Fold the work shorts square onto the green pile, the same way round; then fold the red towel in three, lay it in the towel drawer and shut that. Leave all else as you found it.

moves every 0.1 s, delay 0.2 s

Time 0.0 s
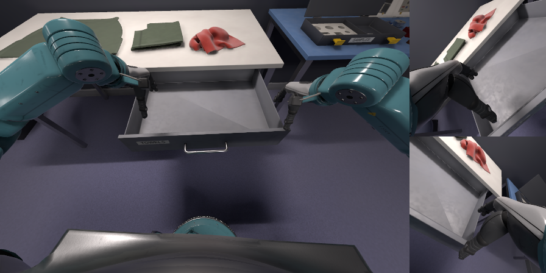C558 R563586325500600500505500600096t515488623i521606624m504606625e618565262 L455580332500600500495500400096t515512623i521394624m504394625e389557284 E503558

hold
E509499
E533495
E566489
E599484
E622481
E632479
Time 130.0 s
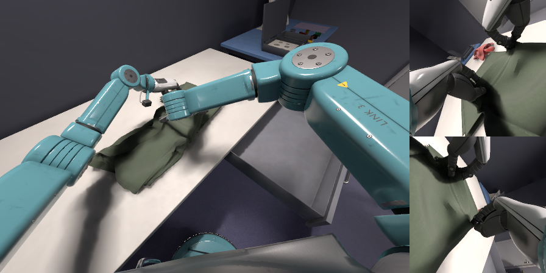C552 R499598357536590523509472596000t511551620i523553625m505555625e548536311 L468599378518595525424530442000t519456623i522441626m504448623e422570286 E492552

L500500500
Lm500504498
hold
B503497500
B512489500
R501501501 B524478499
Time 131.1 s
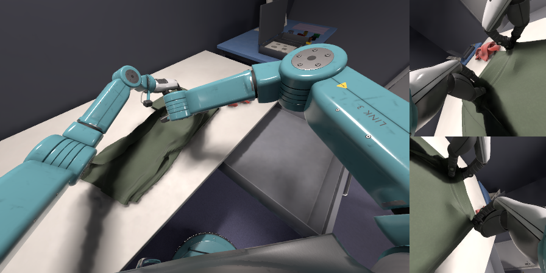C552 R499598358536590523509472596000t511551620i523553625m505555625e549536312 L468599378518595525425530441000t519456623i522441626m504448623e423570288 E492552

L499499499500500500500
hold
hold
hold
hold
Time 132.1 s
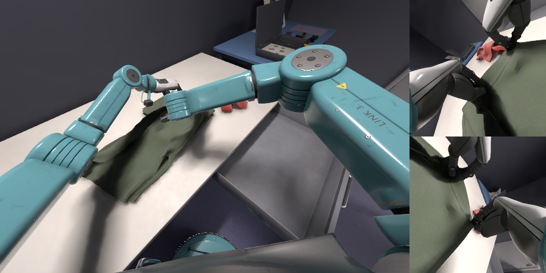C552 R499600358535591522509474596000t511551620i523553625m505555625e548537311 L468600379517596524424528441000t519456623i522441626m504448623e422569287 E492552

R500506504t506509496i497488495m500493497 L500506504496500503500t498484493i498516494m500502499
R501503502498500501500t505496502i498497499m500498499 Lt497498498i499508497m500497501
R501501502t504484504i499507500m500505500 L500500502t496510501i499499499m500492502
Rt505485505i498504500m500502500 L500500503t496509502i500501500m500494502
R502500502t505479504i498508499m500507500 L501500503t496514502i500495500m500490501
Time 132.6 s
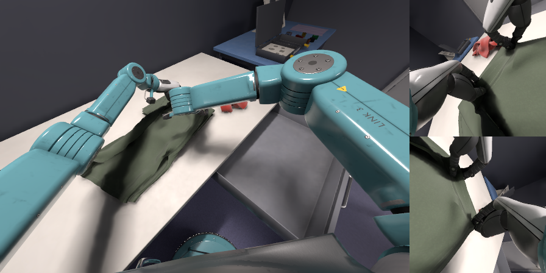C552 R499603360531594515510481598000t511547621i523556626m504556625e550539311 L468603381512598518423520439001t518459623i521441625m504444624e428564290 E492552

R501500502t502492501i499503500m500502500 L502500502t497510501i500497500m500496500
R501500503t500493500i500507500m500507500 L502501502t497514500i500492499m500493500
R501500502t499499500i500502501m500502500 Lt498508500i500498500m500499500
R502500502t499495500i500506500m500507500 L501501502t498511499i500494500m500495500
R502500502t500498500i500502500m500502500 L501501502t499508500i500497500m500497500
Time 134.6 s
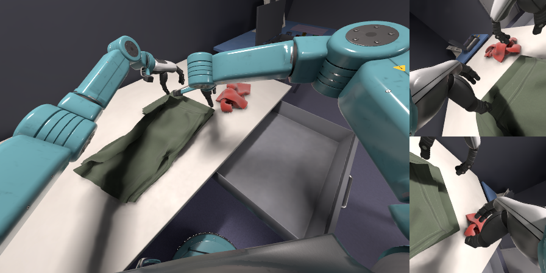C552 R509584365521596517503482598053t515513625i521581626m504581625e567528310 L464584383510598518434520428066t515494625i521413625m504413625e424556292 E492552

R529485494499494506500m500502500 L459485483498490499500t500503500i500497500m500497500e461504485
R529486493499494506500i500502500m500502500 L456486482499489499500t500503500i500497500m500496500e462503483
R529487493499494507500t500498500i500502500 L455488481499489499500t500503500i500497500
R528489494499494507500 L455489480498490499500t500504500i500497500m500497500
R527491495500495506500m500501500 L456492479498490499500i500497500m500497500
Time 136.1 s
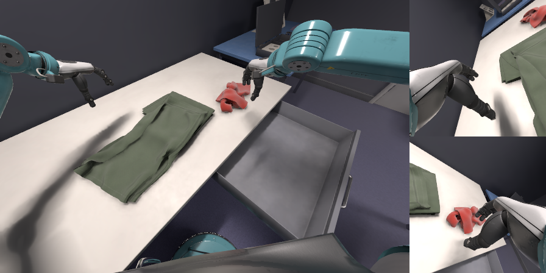C552 R541572358497599516483484597062t515508625i521585626m504585625e610527291 L405574355504599514480515403093t515507624i521399625m504400625e383562264 E492552

R511498498 L466502479498491500500e483494475
R511498499499498500500 L466503478498491500500t500502500i500498500m501497500
R509499499 L468504478498491501500i500498500
R508499500499499500500 L471503480498492500500m500499500
R506500499499499500500 L477503484499494500500t500502500i500499500m500498500
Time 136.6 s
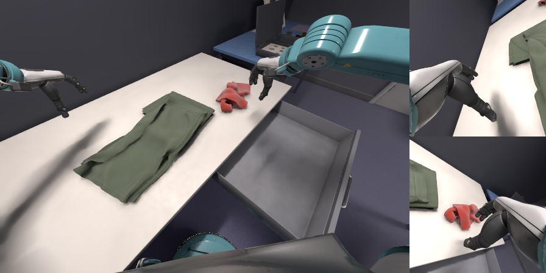C552 R547571358497599514480485597062t515508625i521585626m504585625e615528286 L386575343501599510498510401096t515510624i521395624m504395625e373559249 E492552

R504500500 L483502489499495500500
R502500500 L491502494m500499500
hold
hold
hold
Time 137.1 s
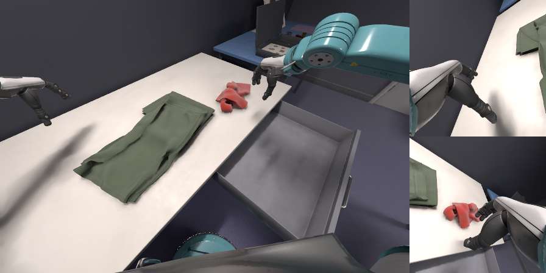C552 R549571357497599514479486597062t515508625i521585626m504585625e616528285 L379576337500600509505509401096t515512623i521394624m504394626e371558243 E492552

L506502496499502500500t500499501i500501500m500501500
L512504492499505500500t500497501i500502501m500503500
L518507487499508501500t500494502m500501500
L523509484499510501500t500489502i500504501m500503500
L527512482498512500500t500498501i500502501m500503500
L528514481498512500500t500495501i500503501m500502500
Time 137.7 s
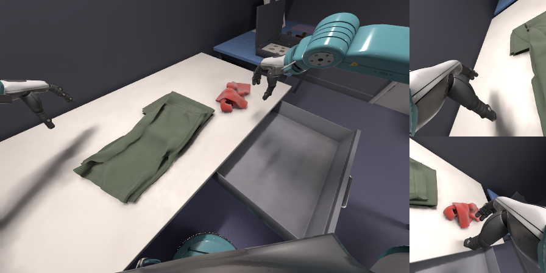C552 R549571357497599514479486597062t515508625i521585626m504585625e616528285 L384578334499600508496508400096t515508624i521397625m504395625e370558239 E492552

L529515482498513500500t500502499i500501500m500501500
L528516481497513500500t500499499m500505500
L528517482497513500500
L527518482498513500500t500497500i500500499m500505500
L527518483498513500500t500498500i500500499m500501500
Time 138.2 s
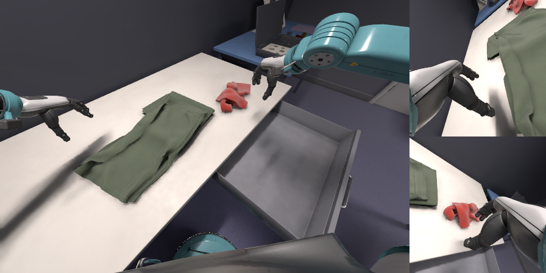C552 R549571357497599514479486597062t515508625i521585626m504585625e616528285 L399586324500600504474504403086t515503625i521404627m504401625e368558233 E492552

L527519482498512500500t500491501i500497499m500502500
L527520482498509500500t500499500i500491498m500502500
L527521482499506500500t500497500i500496498m500505500
L527521482t500498499i500502498m500505500
L526523482m500505500
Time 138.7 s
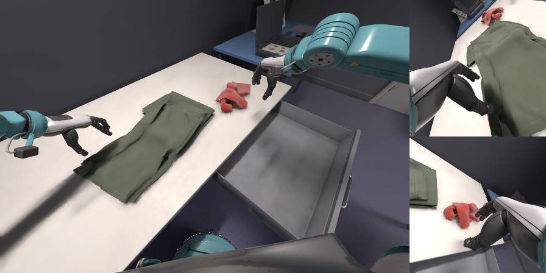C552 R549571357497599514479486597062t515508625i521585626m504585625e616528285 L413595314500600501456501410079t515498625i521403627m504405625e368560229 E492552

L521524486t500496500i501504498m500505500
L515524490i501505499m500504500
L509521494t500491500i500501500
L504518497t500499500i500501500
L501510500t500498500i500503500m500502500
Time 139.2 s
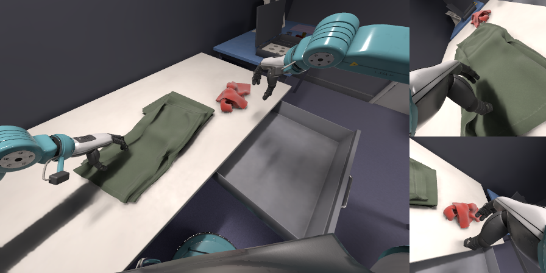C552 R549571357497599514479486597062t515508625i521585626m504585625e616528285 L423607307500600501455501411067t515493625i521411625m504412625e369564227 E492552

L500504500t500503500i500503500m500501500
hold
L500500500
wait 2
L497500502
L494500504
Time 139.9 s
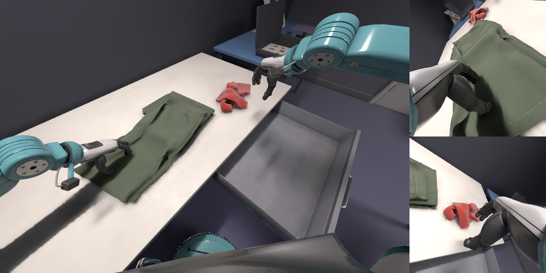C552 R549571357497599514479486597062t515508625i521585626m504585625e616528285 L424611307500600501455501411064t515492624i521414626m504414625e369565227 E492552

L491500506
L488500507
L486500509
L485500510
L485500511
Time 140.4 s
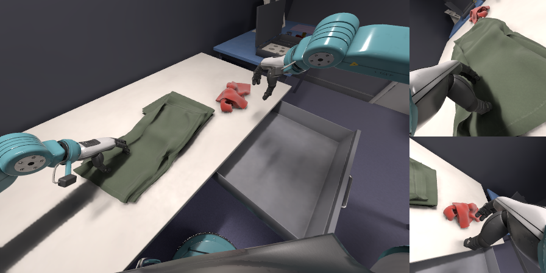C552 R549571357497599514479486597062t515508625i521585626m504585625e616528285 L420611309500600501455501411064t515492624i521414626m504414625e369564227 E492552

L485500511
L485500510
L485500510
L484500510
L484500511
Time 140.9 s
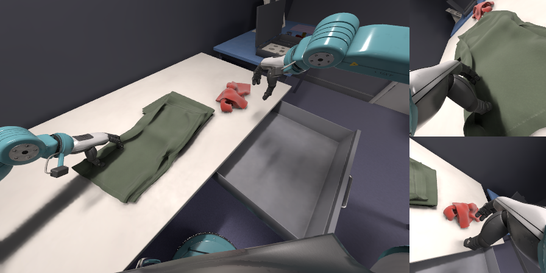C552 R549571357497599514479486597062t515508625i521585626m504585625e616528285 L412611315500600501455501411064t515492624i521414626m504414625e369564228 E492552

L484500511
L484500510
L484500510500500500500
L484500510
L484500510m499500500
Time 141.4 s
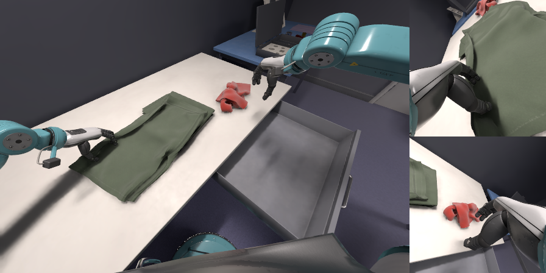C552 R549571357497599514479486597062t515508625i521585626m504585625e616528285 L404611320500600501454501411064t515492624i521414626m505414625e370565231 E492552

L484500509
L484500510
L484500510
L485501511
L485500511
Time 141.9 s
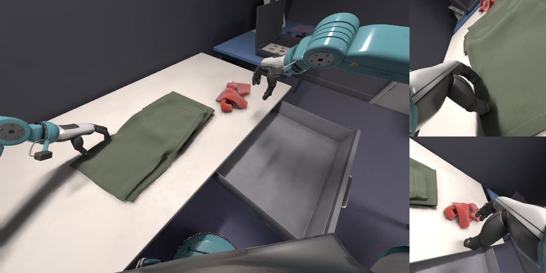C552 R549571357497599514479486597062t515508625i521585626m504585625e616528285 L397611325501600501454501411064t515493624i521414626m504414625e371566234 E492552

L486500511
L486499511
L486498512
L487496514
L488494514
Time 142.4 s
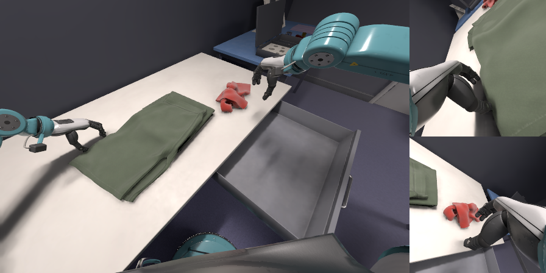C552 R549571357497599514479486597062t515508625i521585626m504585625e616528285 L388611331501600501454501411064t516493624i521414626m504414625e373568240 E492552

L488493514
L489492512
L493491510
L495490509
L497489509
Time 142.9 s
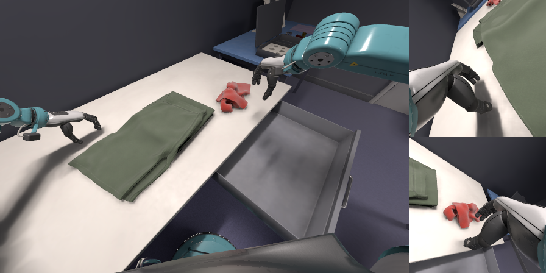C552 R549571357497599514479486597062t515508625i521585626m504585625e616528285 L382608338501600501454501411064t516493624i521414626m504414625e376567247 E492552

L498488509
L498486509
L499485509
L501484510
L502483510
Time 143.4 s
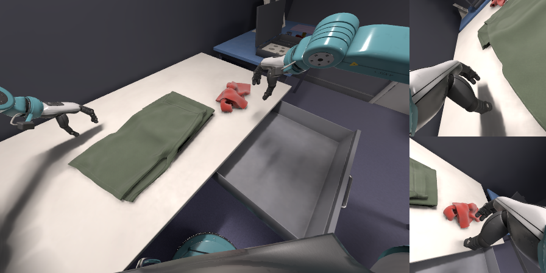C552 R549571357497599514479486597062t515508625i521585626m504585625e616528285 L381601343501600501454501411064t516493624i521414626m504414625e377565253 E492552

L503482510
L504482509
L504483508
L504486507
L504489505
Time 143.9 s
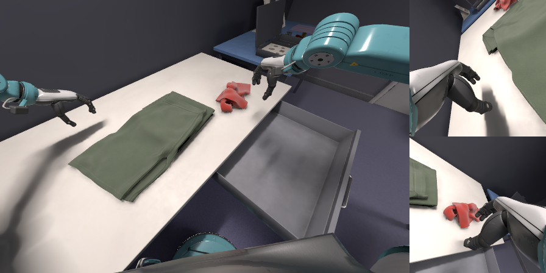C552 R549571357497599514479486597062t515508625i521585626m504585625e616528285 L382592347501600501454501411064t516493624i521414626m504414625e380561259 E492552

L503494503
L501498501
hold
hold
L507500494
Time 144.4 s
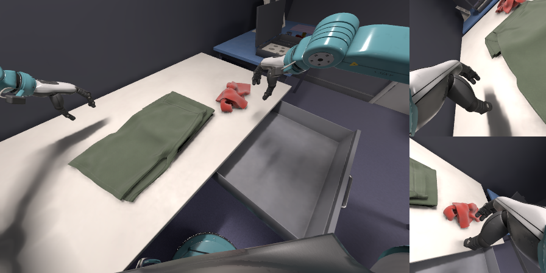C552 R549571357497599514479486597062t515508625i521585626m504585625e616528285 L383588349500600501454501411064t516493624i521414626m504414625e380560261 E492552

L515500488e491502485
L523501481
L529501476
L534502472
L535502471
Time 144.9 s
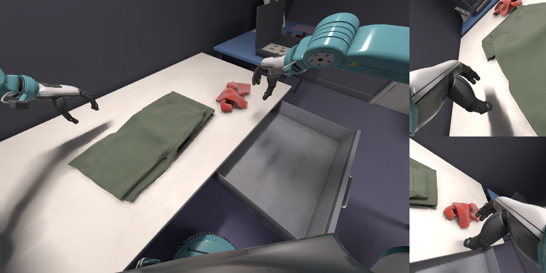C552 R549571357497599514479486597062t515508625i521585626m504585625e616528285 L392589342500600501455501411064t516493624i521414626m504414625e376561253 E492552

L535503472
L535504473
L535505473
L534506474
L534507475
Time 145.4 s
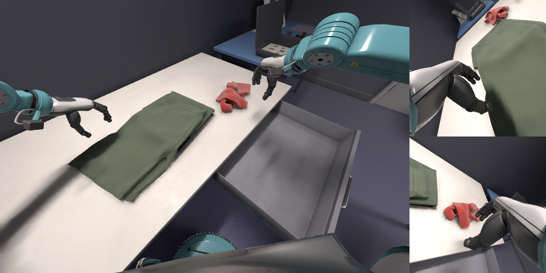C552 R549571357497599514479486597062t515508625i521585626m504585625e616528285 L410590328500600502455501411064t516493624i521414626m504414625e372562242 E492552

L533507476
L533509476
L534512476
L535518476
L534524477
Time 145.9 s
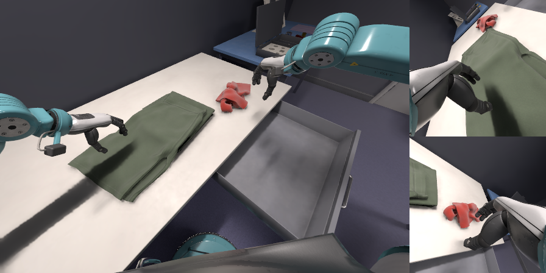C552 R549571357497599514479486597062t515508625i521585626m504585625e616528285 L428595315500600502455501411064t516493624i521414626m504414625e372565239 E492552

L528528481
L520528487
L512525493
L505521497
L501513499
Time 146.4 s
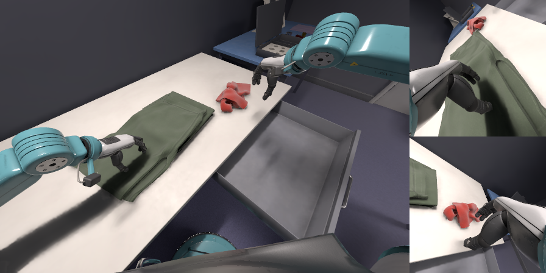C552 R549571357497599514479486597062t515508625i521585626m504585625e616528285 L440608306500600501454501411064t516493624i521414626m504414625e375573237 E492552

hold
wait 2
L500501500
hold
L500501500
L500501500
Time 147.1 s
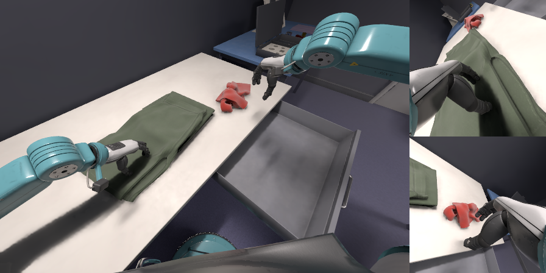C552 R549571357497599514479486597062t515508625i521585626m504585625e616528285 L441611306500600501454501411064t516493624i521414626m504414625e375574236 E492552

hold
hold
Lt499501500
Lm501500500
hold
L500501500
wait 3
L501501499m500499500
L503501498
L505501496
L507500495
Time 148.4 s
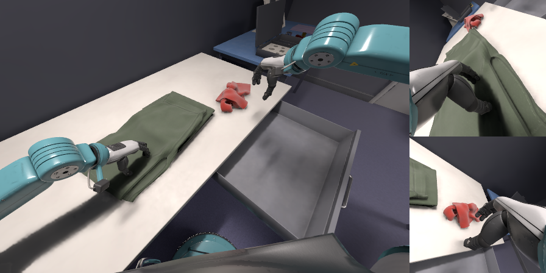C552 R549571357497599514479486597062t515508625i521585626m504585625e616528285 L441612306500600501454501411065t515493624i521413626m504413625e375574236 E492552

L508500494
L508501494
L508501495t501500500
L508501495m499500500
L507500496
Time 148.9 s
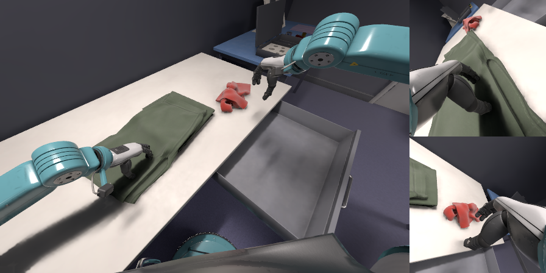C552 R549571357497599514479486597062t515508625i521585626m504585625e616528285 L445612303500600501455501411065t514493624i521413626m504413625e376576237 E492552

L505500497t502500500m500501500
hold
hold
L500501500
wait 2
R496501500 L499491500
R491502499t500499500 L499481500t500499500i500501500m500501500
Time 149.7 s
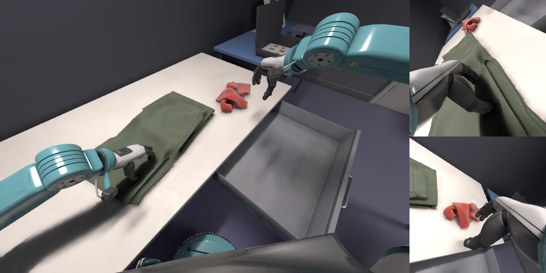C552 R549571357497599514479486597062t515508625i521585626m504585625e616528285 L447612302500600501454501411064t515493624i521413626m504414625e377577237 E492552

R483503498499500500500t501500500 L498474503500501500500t500495500i500502500m500502500
R476504498499501500500t500501500i500499500m500499500 L496473506500502500500t500490500i500505500m500503500
R468506497498502499500t500503500i500498500 L494473514500503500500t500499500i500501500m500501500
R461507496498502499500t500501500i500499500e472491523 L494475521500503500500t500501500
R455507496498502500500t500502500i500498500m500498500e466491525 L493478529499503500500t499504500i500499500
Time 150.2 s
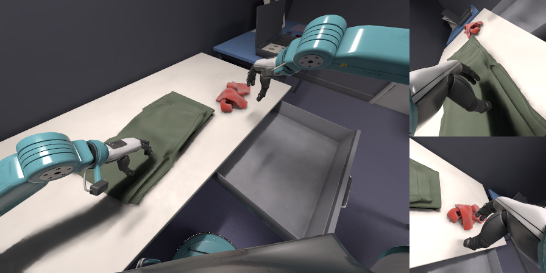C552 R541572357497599512480487597061t515508625i521585626m504585625e610527291 L446601303500600501453501412055t516487624i521417626m504416625e376573242 E492552

R452506495498503500500t500506500i500495500m500497500e461495526 L493481535499503500500t500501500i500501500m500501500
R450507495498503500500t500501500i500499500m500499500e458498525 L492484539500504500500
R449507495498502500500t500505500i500497500m500498500 L492487540501504500500
R450508495498502500500t500498500i500502500m500501500 L491492538501503500500m500501500
R452509494498502500500i500501500m501500500 L492496536500503500500t500499500
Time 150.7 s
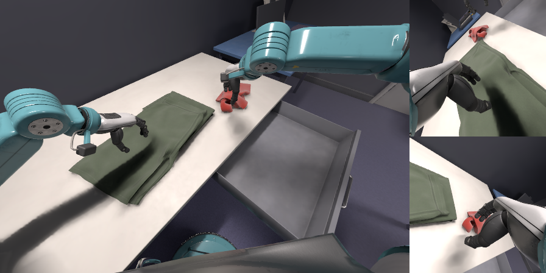C552 R517576354498600509484491598054t515512625i521581626m504583625e590525304 L442591320500600500447500415058t515490624i521417626m504416625e381570255 E492552

R454510495498502500500m500501500 L492499535500504500500t500495500i500503500m500502500
R455509495498502500500t500499500m500499500 L492499534501504500500t500499500i500500499m500501500
R455510495498502499500 L491500534501504500500i500501500
R454512495499502500500i500499500 L491500534501504500500t500501500
R455513496499502500500t500501500i500499500 L491501535500503501500
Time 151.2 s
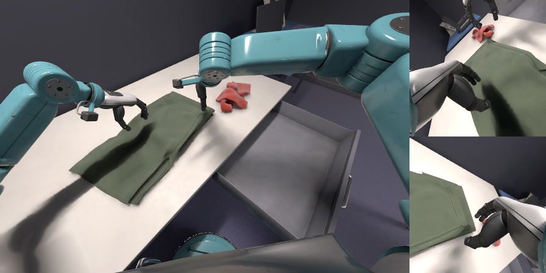C552 R493581351499600504488496599056t515511625i521582626m504582625e566526310 L438589339501600500442500419054t515487625i521418625m504418625e387568265 E492552

R456513495498502500500t500500499 L492500535500503501500m500501500
R458512495498502500500t500501500 L492500533501503500500
R461511496 L492500530501503500500
R469510497499501500500 L493500524501503500500
R478508498e477515495 L496500518
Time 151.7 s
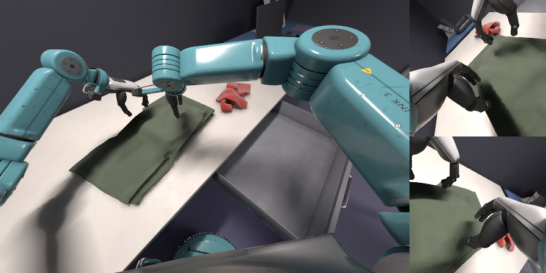C552 R470587349500600501492499600055t515512624i521581626m504582625e542531309 L433590356501600500436500423054t515488625i521418626m504419625e397564276 E492552

R488504498e488514498 L498500510
Re497506499 L499501504500500501500
hold
hold
hold
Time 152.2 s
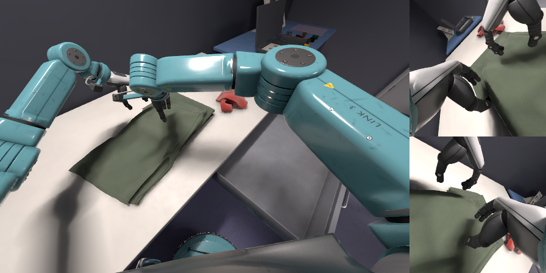C552 R462590348500600500492500600054t515512625i521581626m504582625e536535308 L432590363500600500435500424054t515488625i521418626m504419625e400561280 E492552

L500500500 B502497495
B508489481
B516478464
R503501503 B521472455
B520473458
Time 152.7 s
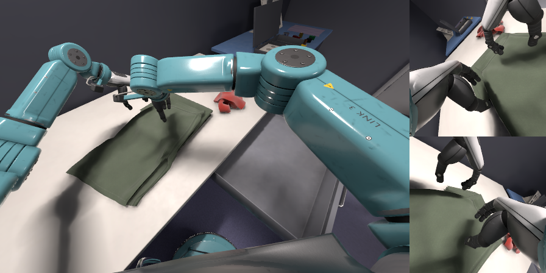C552 R462590348500600500492500600054t515512625i521581626m504582625e540536309 L432590363500600500435500424054t515488625i521418626m504419625e404562284 E492552

B513482472
hold
L497499498
hold
R501501501500501500500
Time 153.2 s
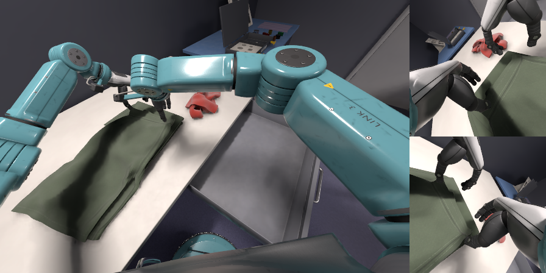C552 R462590348500600500492500600054t515512625i521581626m504582625e536536308 L432590363500600500435499424054t515488625i521418626m504419625e399562279 E492552

R502501501
hold
hold
hold
R500502505499500500500 L504502502499500501500
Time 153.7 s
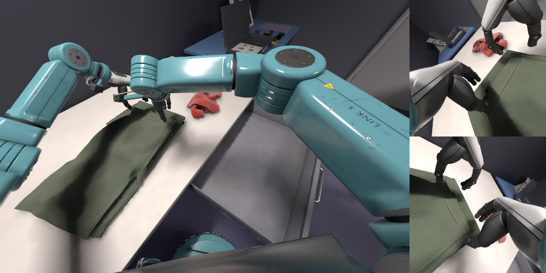C552 R462590348500600500493500600054t515512625i521581626m504582625e536536308 L432590363500600500435500424054t515488625i521418626m504419625e400562280 E492552

R500505510498501500500e496509499 L507505504
R500509515496502500500e493515498 L510509507498499502500
R500513517495502500500e488515497 L511512508497499503500
R499515515494502500500 L510515507496499503500
R499517511495502500500 L507517504496500503500
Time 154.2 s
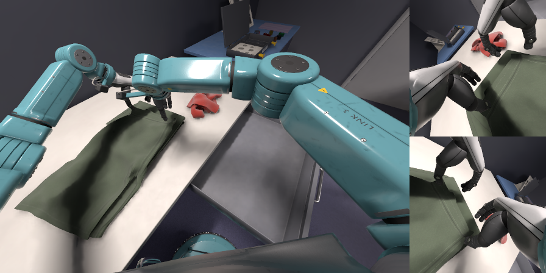C552 R462593352500600496495504600054t515512625i521581626m504582625e533540307 L435593365498600498435497424054t515488625i521418626m504419625e404561283 E492552

R500519505497501500500 L504519502498500502500
R500518502 L501519501
R500516501 L500516500
R500512500 L500512500
R500507500 L500507500
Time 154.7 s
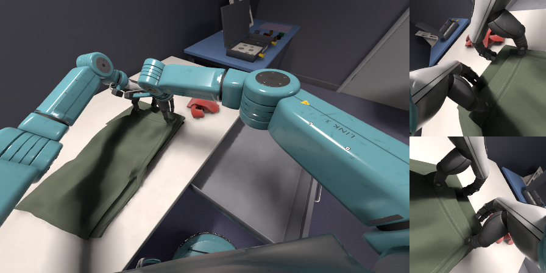C552 R462602356500599489497511599054t515512625i521581626m504582625e529545305 L437602366494600493436491424054t515488625i521418626m504419625e408563284 E492552

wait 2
L500500500
hold
R500501500 L500501500
R500503500 L500503500
R500504500 L500504500
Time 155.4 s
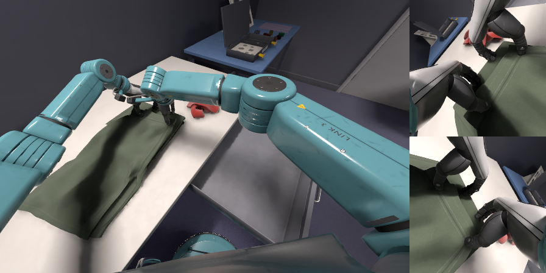C552 R462604356500599490497510599054t515512625i521581626m504582625e529546305 L437604366494600493436491424054t515488625i521418626m504419625e408564284 E492552

hold
Ri500501500
Rt500500499
hold
Rt500502500i500498500m500497500 Lt500497500i500502500m500502500
R500502499t500505500i500497500m500498500 L499502499t500495500i500503500
R500502498498500499500t501510499i500493499m500496499 L499503498499500501500t500490499i500507499m500504499
R500503497t501516498i500489499m500495499 L498503498t501484498i500511499m500505499
